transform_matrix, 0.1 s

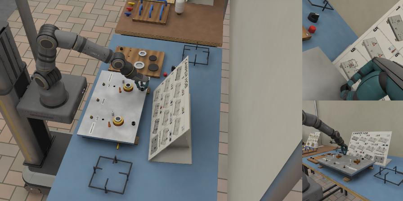R 517 64 61, 3 0 -100, 100 9 3, 5, tips 13 26 104, 13 49 105, 5 37 53. Base. Camera 713 -1008 1229, -9 65 -76, 98 17 3
matrix: -0.092 0.995 0.030 0.517 0.996 0.092 0.001 0.064 -0.002 0.030 -1.000 0.061; gripper: 0.005; thumb: 0.013 0.026 0.104; index: 0.013 0.049 0.105; middle: 0.005 0.037 0.053
base: 0.000 0.000 0.000

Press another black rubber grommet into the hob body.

matrix: -0.092 0.995 0.030 0.517 0.996 0.092 0.001 0.064 -0.002 0.030 -1.000 0.057; gripper: 0.000; thumb: 0.015 0.042 0.099; index: 0.015 0.035 0.100
